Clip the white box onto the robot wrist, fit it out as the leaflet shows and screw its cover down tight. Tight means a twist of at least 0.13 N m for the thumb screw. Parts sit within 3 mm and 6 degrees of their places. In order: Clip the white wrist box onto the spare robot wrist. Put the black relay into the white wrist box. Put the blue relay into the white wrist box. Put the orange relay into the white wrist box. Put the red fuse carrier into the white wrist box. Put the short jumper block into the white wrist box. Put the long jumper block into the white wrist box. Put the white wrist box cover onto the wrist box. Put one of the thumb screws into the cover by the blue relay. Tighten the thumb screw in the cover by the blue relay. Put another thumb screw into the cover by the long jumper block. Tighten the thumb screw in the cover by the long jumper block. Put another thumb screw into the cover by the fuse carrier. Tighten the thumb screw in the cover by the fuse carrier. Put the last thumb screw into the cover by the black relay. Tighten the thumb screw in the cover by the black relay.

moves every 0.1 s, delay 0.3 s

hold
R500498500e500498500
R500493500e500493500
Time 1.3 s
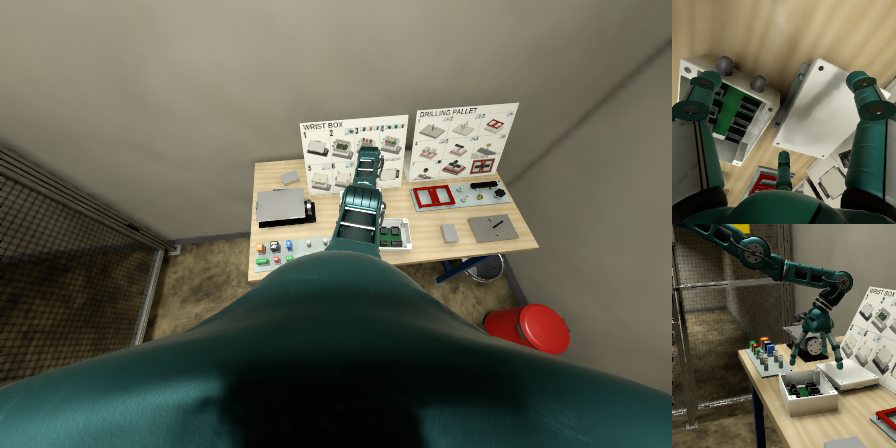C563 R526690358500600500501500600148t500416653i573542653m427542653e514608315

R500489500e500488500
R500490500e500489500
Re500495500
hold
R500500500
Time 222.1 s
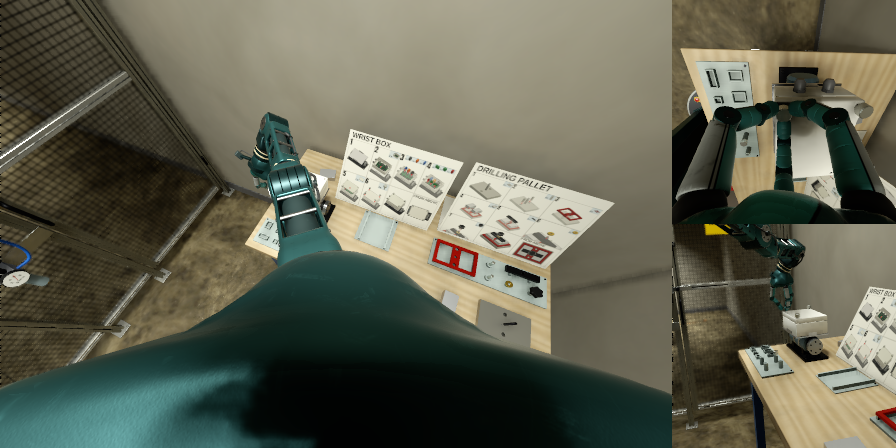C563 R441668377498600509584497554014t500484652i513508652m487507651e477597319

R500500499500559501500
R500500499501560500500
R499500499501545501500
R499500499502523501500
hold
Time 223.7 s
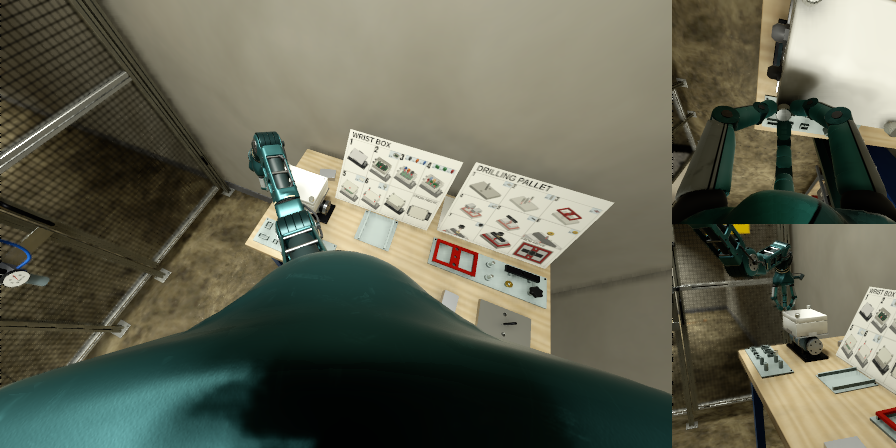C563 R441668376501600500580499440019t500481652i515509652m485509651e479618305

R501498499508441502500t500499500m498501500
R501499498512440501500t500499501m498501501
R500499498515440499500m498501501
R500499498516440496500t500499501
R500498499515441494500t500499500
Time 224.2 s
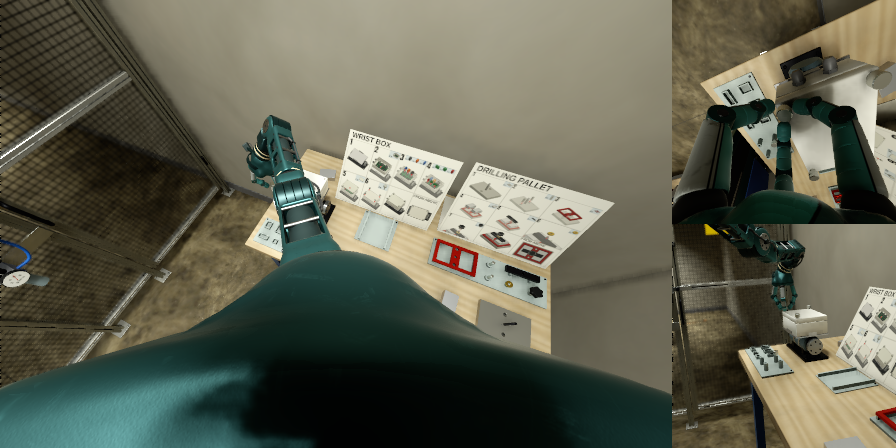C563 R441668376499600506593499537026t500479652i519511652m482510651e479602317

R500498499513442490500i501500500
R500499498512442487500
R500499499510442485500
R500500499508443484500
R499500500505443483500
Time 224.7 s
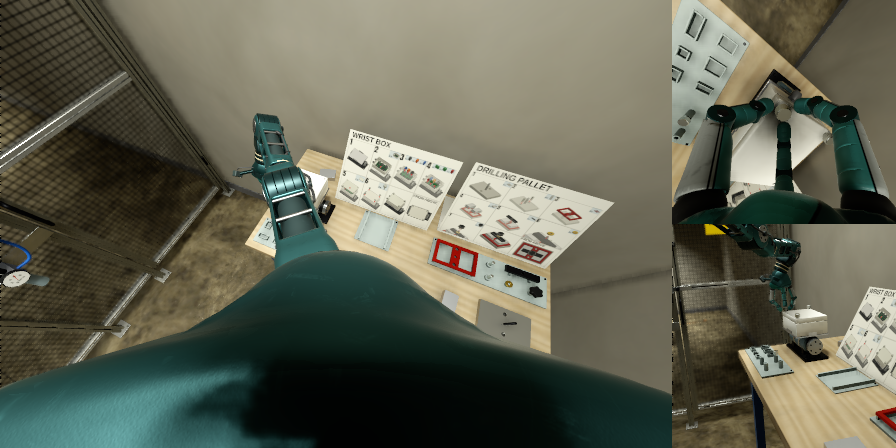C563 R441667376489596525514476596029t500477652i519511652m481511652e474597318

R499501501503443482500
R499500502501442483500
R499501502498441483500
R499501502495440484500
R498500502492440486500
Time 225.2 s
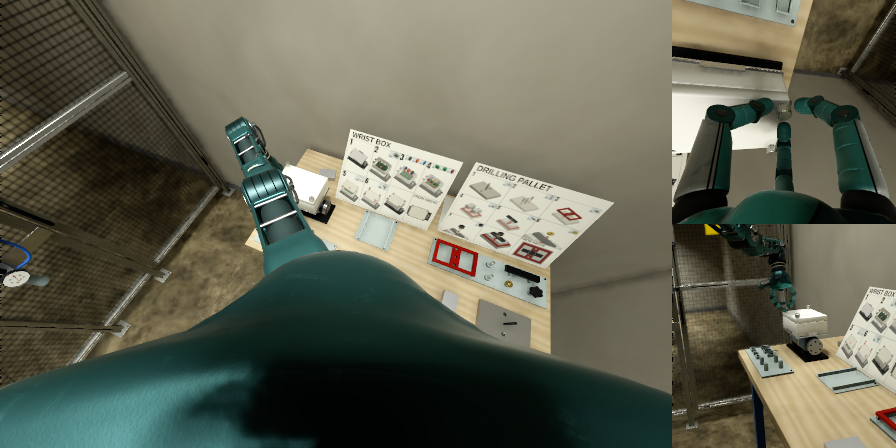C563 R441667376488596524420476555029t500477652i520512652m481511652e465596315

R499501502491440489500
R499501502492441492500
R500501501496441495500
R501500501499442498500
R502500499500442500500
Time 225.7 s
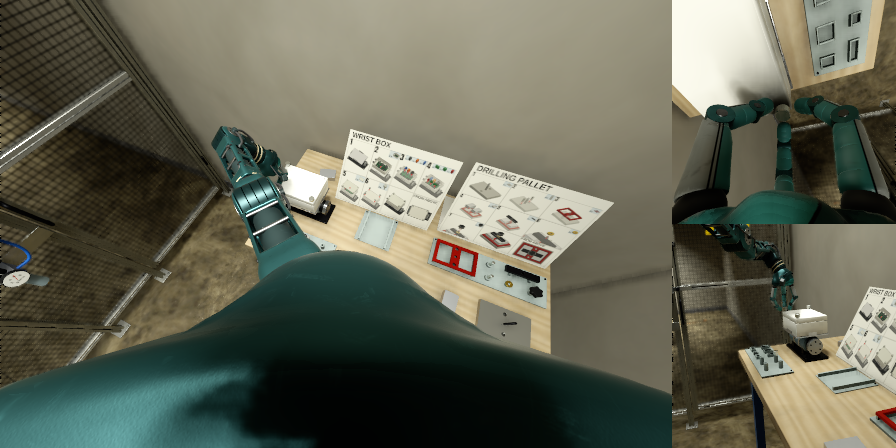C563 R441667376497600505410499456029t500477652i520512652m481511652e462599311

R501500500500442501500
R501500500501459501500
R501500501501482500500
hold
hold
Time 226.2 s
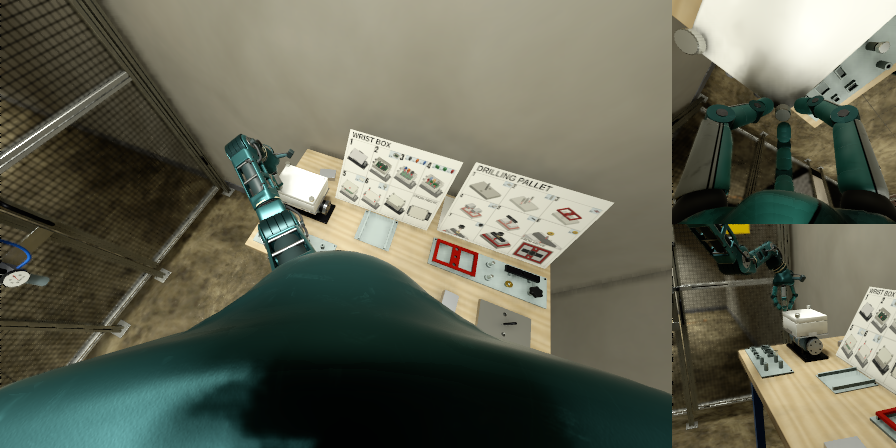C563 R441668376500600499492499400029t500477652i520512652m481511652e471617302

hold
hold
hold
hold
hold
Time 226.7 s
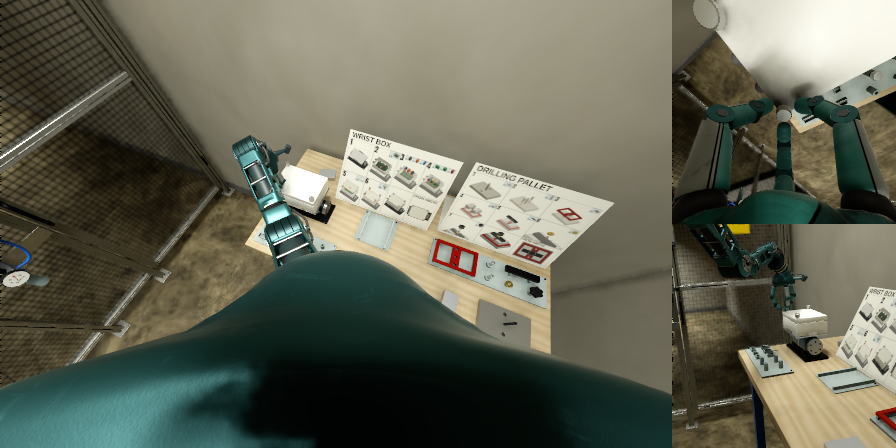C563 R441668377500600500508500400029t500477652i520512652m481511652e473619301

R500500499t500501500i499500500m501499500
Rt500505500i496498500m504498500
hold
Rt500505500i496498500m504498500
Rt500505500i496498500m504498500
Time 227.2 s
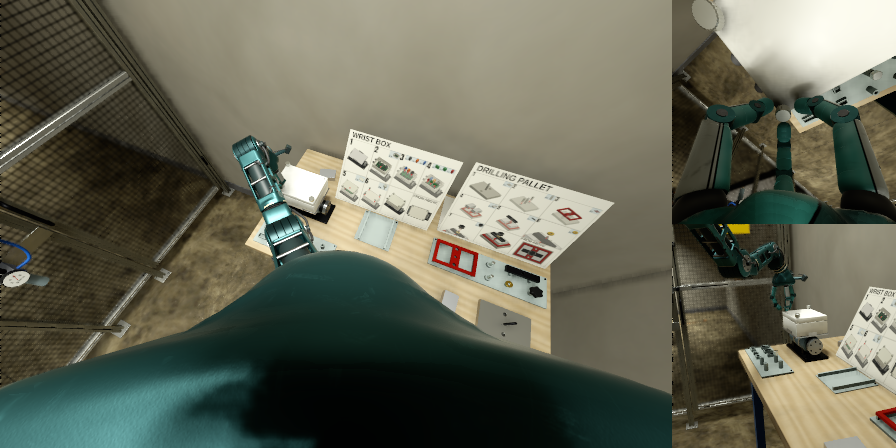C563 R441668376500600500508500400029t500477652i520511652m481511652e473619301

Rt500499500i496498500m504498500
Rt500502499i499499499m501499499
Rt500507497i494496497m507496496
Rt500513494i489493493m512493492
Rt500514493i486492492m515491491
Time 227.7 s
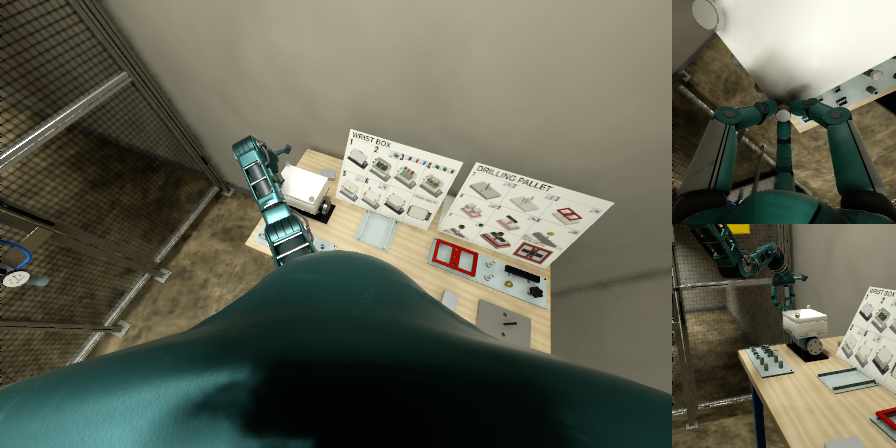C563 R441668376500600500508500400018t500481653i514508652m486508653e473619301

R501499500500501500500t500510496i491495495m510494495
R501499500500519500500t500509496i492495496m509495496
R500500499500542500500
R500500499500557500500t500510495i491494495m511493494
R500500500500560500500t500512495i489493494m512492493
R501500499502560502500t500513494i488492493m514491492
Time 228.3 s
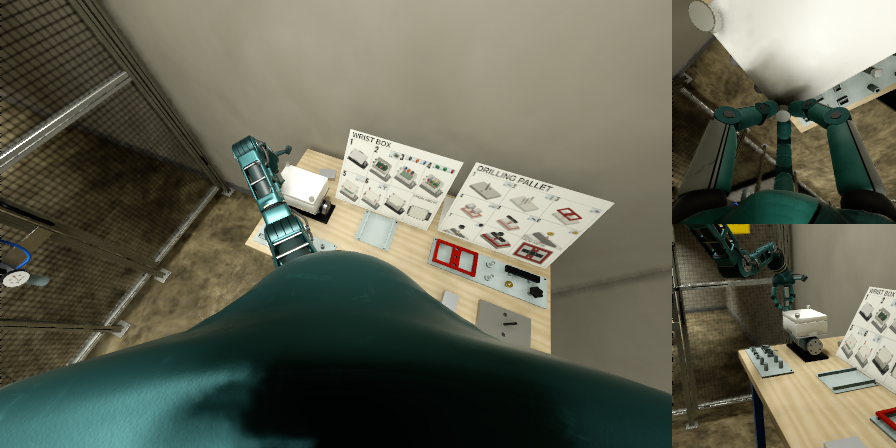C563 R441668376500600500499500400015t500483652i513508651m487508652e472618301

R501500498506560505500i488492493m514491492
R502500498509560508500m514491492
R502500497510560511500m514491492
R502500497508560514500
R502500498505559516500i489493494m515490491
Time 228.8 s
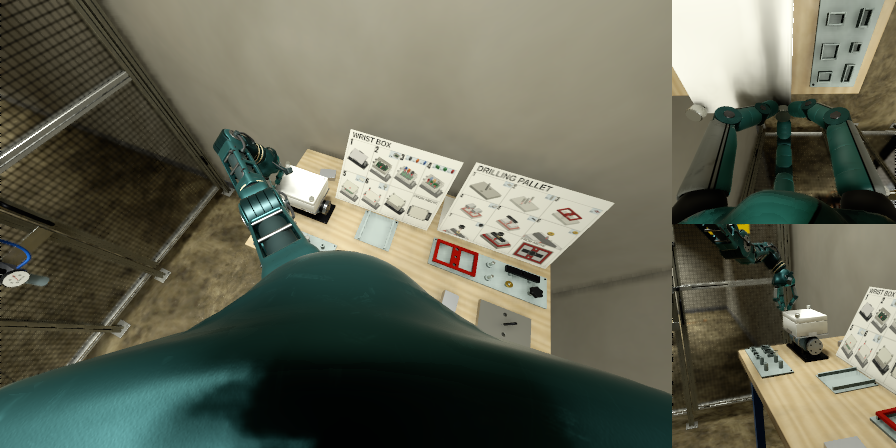C563 R441668376497600504413499450015t500483652i513507651m487508652e463602309

R502500499502559517500i489493494m516490490
R501499499500558518500t500511495m517489489
R501499499497558518500
R501499500494558518500
R501499501491558517500t500509496i487492492m517489489
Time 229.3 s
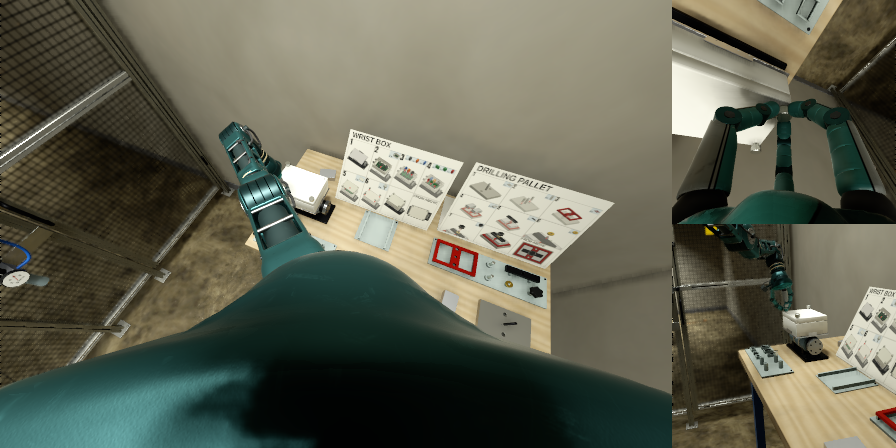C563 R441668376489596525416477550015t500485651i513507651m485508653e464597313

R501499501490558516500
R500500501488558513500
R500500501486559511500i485492491m515490490
R500499502485560507500
R500499502485560504500
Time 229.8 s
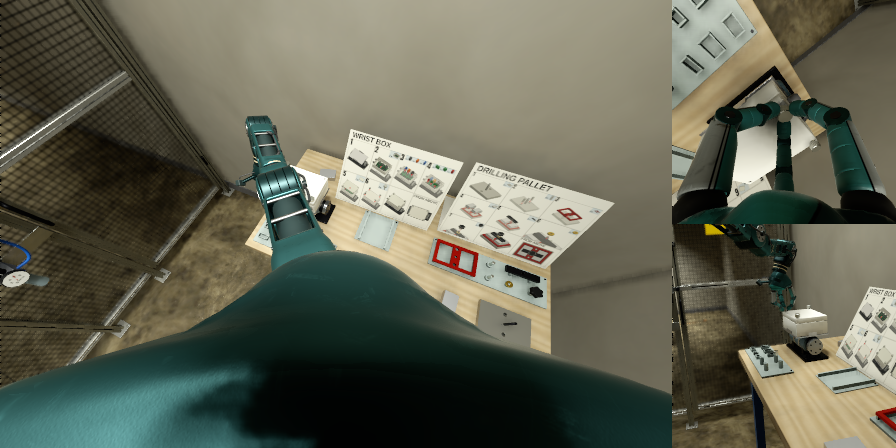C563 R442668376490596526507475597014t500486651i514508652m486508652e473597317

R500499502486560502500i484492490m514492492
R500499502489561500500
R500499501493560500500
R501499500498559501500i486493492
R501499499501559501500
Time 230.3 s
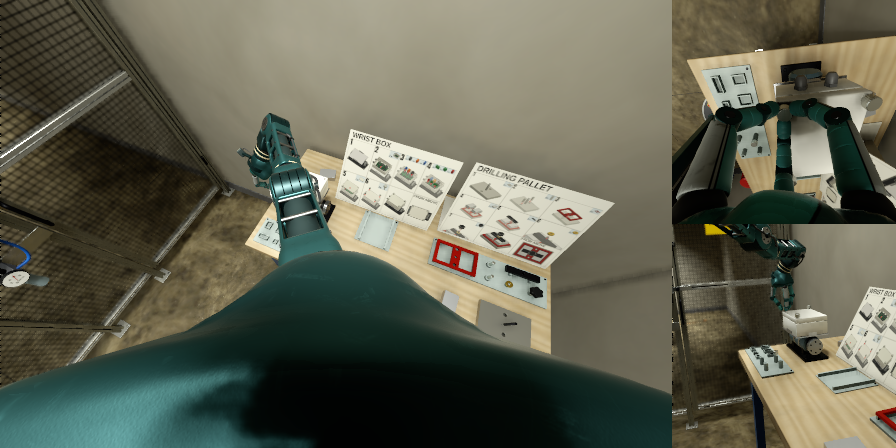C563 R442668376499600506590498543014t500485652i514508652m488507651e478600318

R501499499502560500500
R500499499502544500500
R501499499502521501500
hold
hold
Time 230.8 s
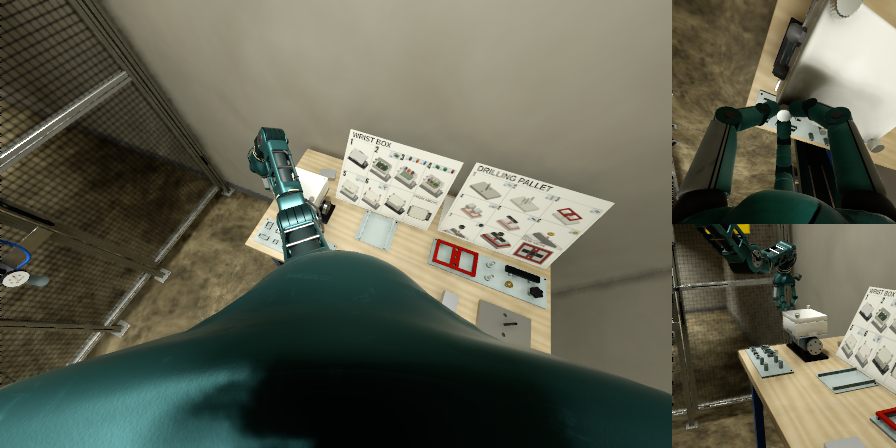C563 R441668376501600498582498443014t500484652i514508651m488507651e479617305

R501499499500500500500
hold
hold
hold
hold
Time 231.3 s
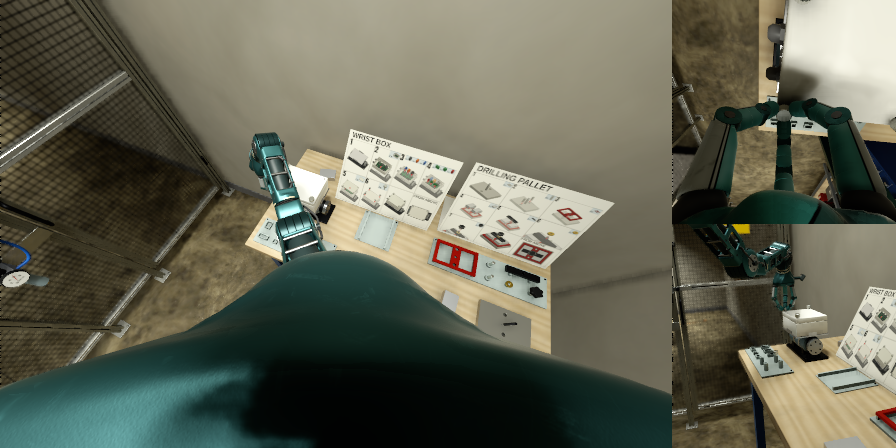C563 R441668376500600499570499429014t500484652i514508651m488507651e478619303

R501499499501499500500t500505498i493496497m507496497
Rt500501500i499500500m501500500
R501499499502498500500t500499500i501500500m499500500
R501499500501494500500t500499500i501501500m499501500
R500500500501475500500t500499499i502501499m498501499
R500500501501455500500t500498499i502501500m497502500
R500500501501444500500t500498499i503502500m497502500
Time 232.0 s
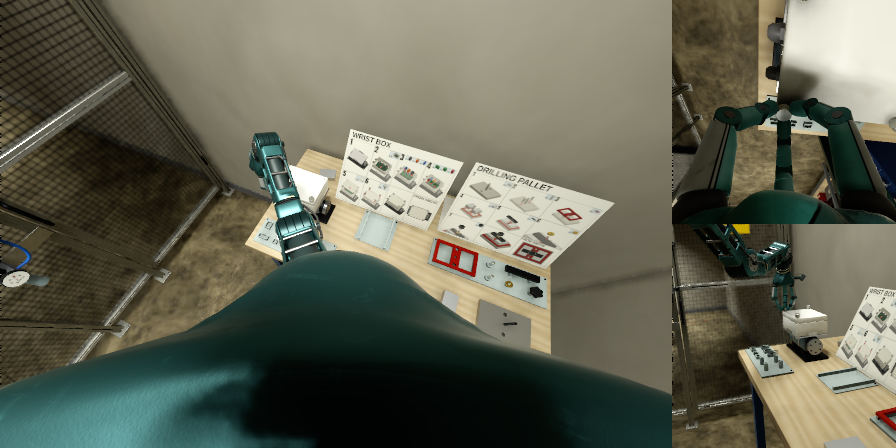C563 R441668376500600499571500430017t500482653i515508652m487508652e478619303

R500498502501442500500
R500498501504441501500t500498500m498501500
R500498500508441502500i501501501m497501501
R501499499512440501500i501501501
R500498498515440499500t500499501m498501501
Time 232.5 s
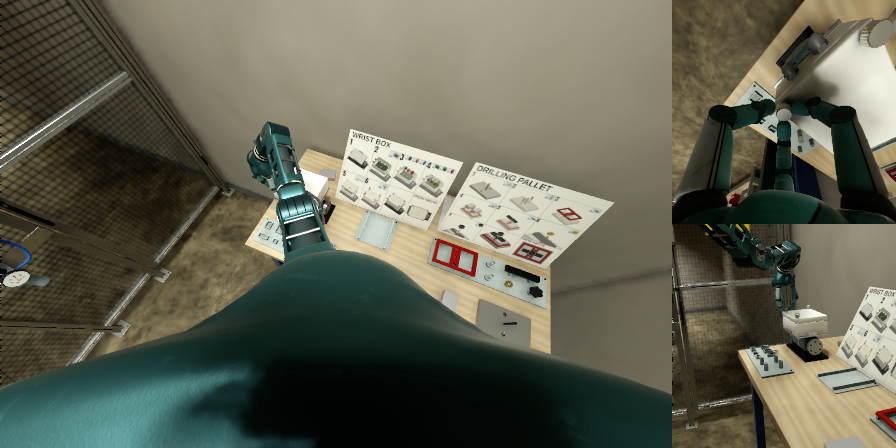C563 R441668376501600500600499496024t500479652i518510651m484510651e479609312

R500499497516440497500
R500499498515441494500i501500500m499501500
R500499499513442490500
R499498499512442487500
R500498499510443485500
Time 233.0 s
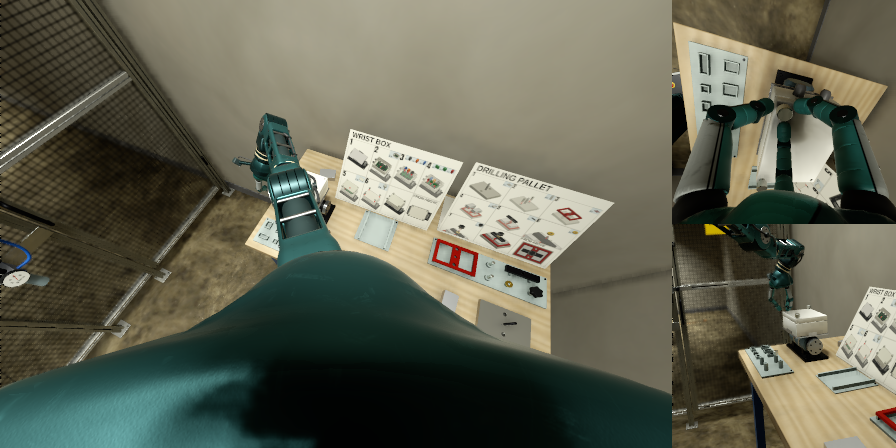C563 R441668376492598519552488584028t500477653i519511652m481511652e476599318

R500499500508443484500
R499500501506442483500
R499501501504442482500
R499501501501442483500
R499501502498442483500
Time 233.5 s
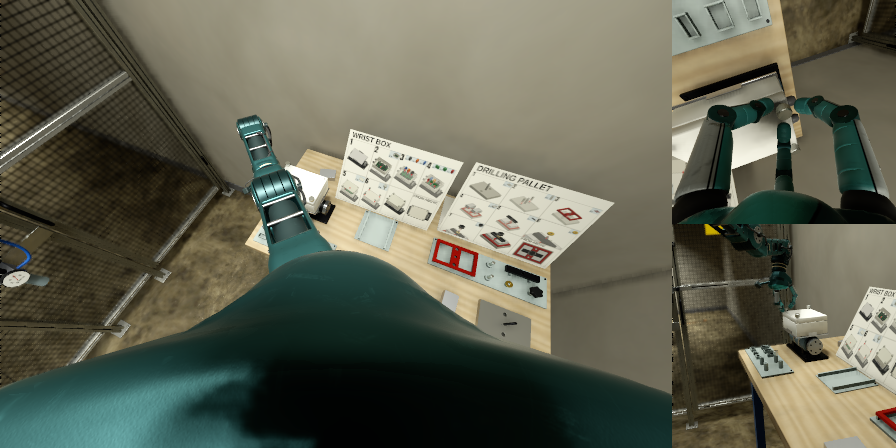C563 R442667376487595527452470583029t500477653i520511652m480511652e469597316

R499501503495441484500
R498500502492440486500
R499500502491440489500
R499501502492440492500
R500501501496441495500
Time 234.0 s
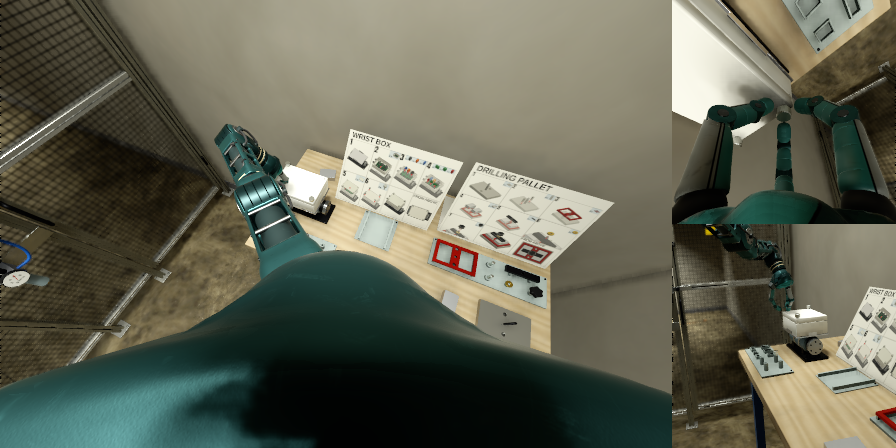C563 R441668376492599514400492497029t500477653i520511652m480511652e462598312

R501501500499442498500
R502500499500442500500
R502500500501442500500
R501500501501459500500
R501500501501482500500
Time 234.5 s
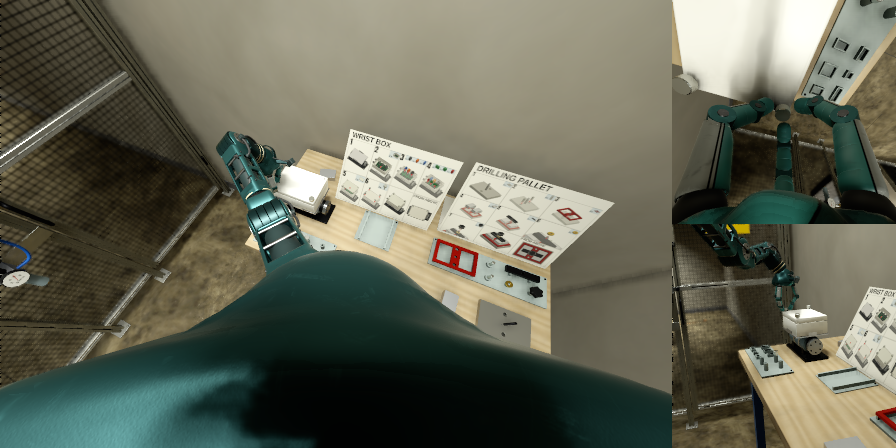C563 R441668376500600499453499412029t500477653i520511652m480511652e467612304

hold
hold
Rt500503499i499500500m501500500
Rt500506499i496498500m504498500
hold
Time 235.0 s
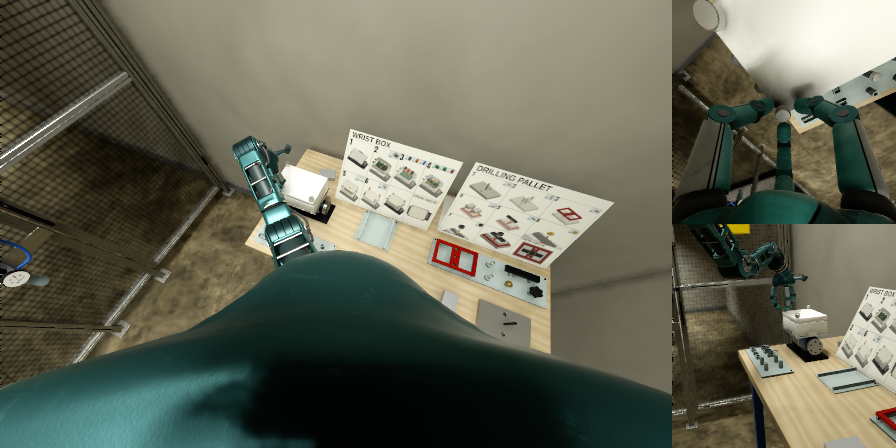C563 R441668376500600500509500400029t500477653i520511652m480511652e473619301

R500500500t500504500i496498500m504498500
Rt500499500i496498500m504498500
Ri496498500m504498500
Rt500502499i498499499m502499499
Rt500507497i494496496m506496496
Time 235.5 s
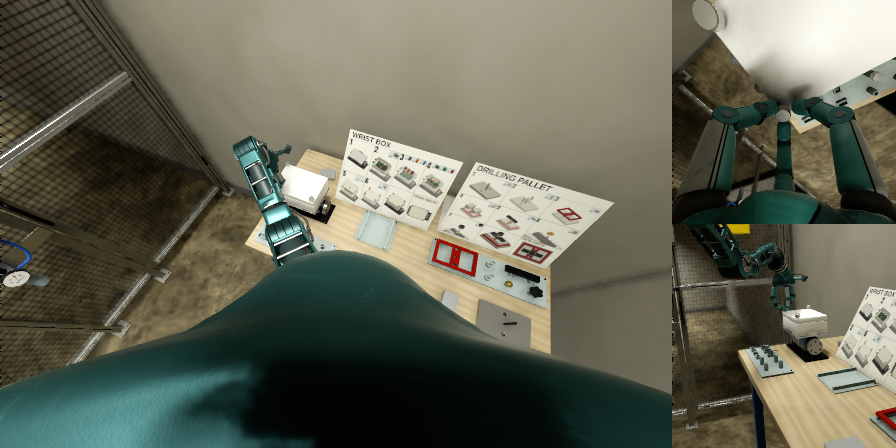C563 R441668377500600500508500400021t500482652i516510652m483510652e473619301

Rt500511496i489494493m511494493
Rt500512495i488493493m512493493
R500499500500502500500
R500499499499519500500i488493493m512493493
R500500499499542500500
